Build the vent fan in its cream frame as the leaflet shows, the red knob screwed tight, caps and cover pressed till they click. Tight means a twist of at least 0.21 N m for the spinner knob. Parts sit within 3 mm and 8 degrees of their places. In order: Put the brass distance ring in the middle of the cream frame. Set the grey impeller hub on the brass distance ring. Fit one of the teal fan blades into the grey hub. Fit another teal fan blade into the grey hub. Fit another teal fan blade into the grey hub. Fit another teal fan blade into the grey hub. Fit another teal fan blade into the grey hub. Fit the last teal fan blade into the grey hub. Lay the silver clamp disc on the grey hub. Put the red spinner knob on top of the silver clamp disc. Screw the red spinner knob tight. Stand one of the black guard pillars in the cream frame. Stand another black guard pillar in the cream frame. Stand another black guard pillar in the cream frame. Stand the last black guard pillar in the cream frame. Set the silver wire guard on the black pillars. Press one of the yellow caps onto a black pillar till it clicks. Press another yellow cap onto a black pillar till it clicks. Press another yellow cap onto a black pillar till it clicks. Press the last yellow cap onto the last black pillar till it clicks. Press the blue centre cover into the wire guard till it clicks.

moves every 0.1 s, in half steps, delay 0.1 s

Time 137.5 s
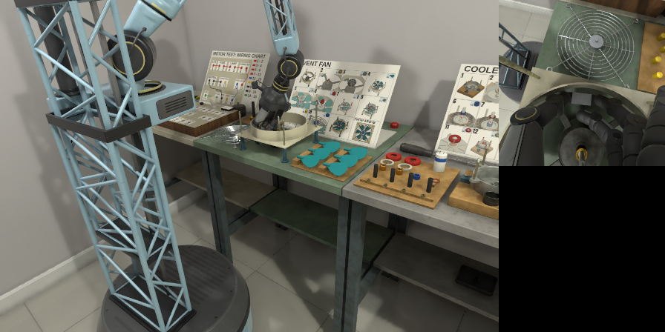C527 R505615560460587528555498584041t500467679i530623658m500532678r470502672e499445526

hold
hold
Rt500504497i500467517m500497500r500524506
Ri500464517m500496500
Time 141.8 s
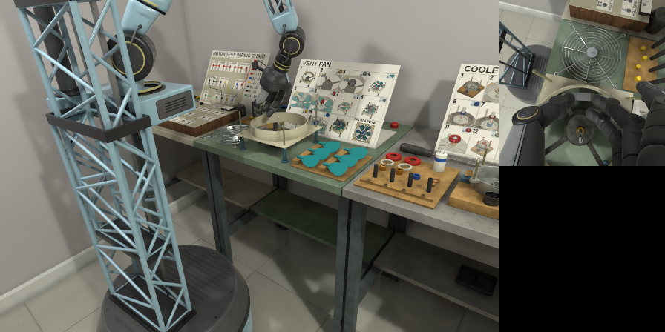C527 R507597559460587528555498584029t500476675i530598673m500529677r470519678e485433524

Ri500502499
R500498500t500485501i500465509m500508501r500518500
R502480501t500482501i500440506m500511501r500520500
R506462506501506498500t500481501i500451503m500513501r500521500
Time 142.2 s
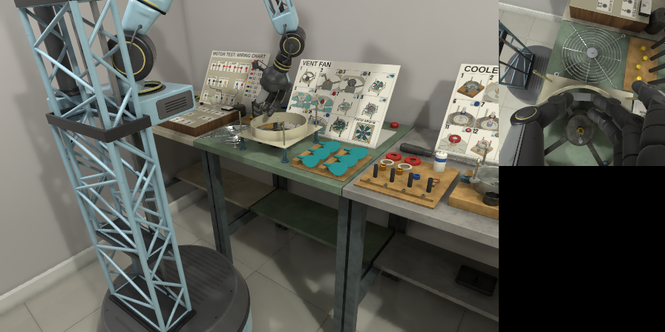C527 R507597559460587528555498584039t500470676i530581679m500532678r470527678e485433524

R517450523504522493500t500484500i500479498m500512501r500515500
R528450541507540488500t500486500i500501499m500512500r500513500
R534456554508554482500
R535466556507558479500
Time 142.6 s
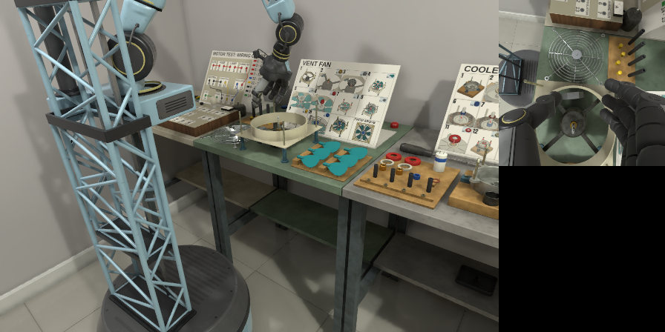C527 R512587565471588537569492572073t500451676i530548679m500547678r470547678e476427523

R530474553506556476500
R526480547505554475500
R518486533504542477500
R510492519502528485500
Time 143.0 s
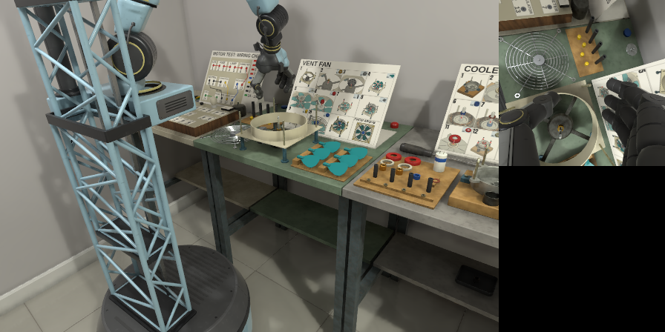C527 R518582576502589546589477540079t500448676i530550679m500550678r470550678e465421521

R508496511501518489500
R506496510500514491500
R504496509500514491500
R503496511500512491500
